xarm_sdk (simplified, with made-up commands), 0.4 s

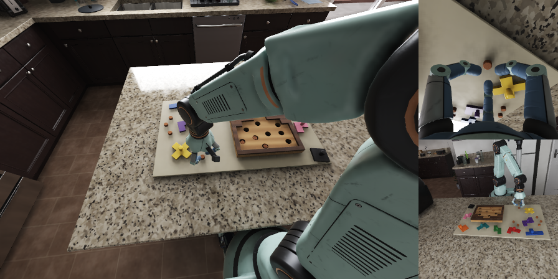R 305 203 47, 0 0 -100, 4 100 0, 27, tips 0 -22 132, 19 10 133, -19 11 133. Base. Camera 44 202 554, 54 -6 -84, -11 -99 0
arm.set_servo_cartesian([304.8, 202.5, 47.0, -179.7, 0.2, 177.7])
arm.set_gripper_position(164)
arm.move_thumb(0.0, -21.5, 132.1)
arm.move_index(19.0, 10.5, 132.6)
arm.move_middle(-19.0, 11.0, 132.7)
base.move(0.0, 0.0, 0.0)

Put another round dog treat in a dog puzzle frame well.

arm.set_servo_cartesian([304.5, 201.2, 33.3, -179.9, 0.2, 177.7])
arm.set_gripper_position(165)
arm.move_index(19.3, 10.5, 132.8)
arm.move_middle(-19.2, 11.1, 132.9)
base.move(0.0, 0.1, 0.0)
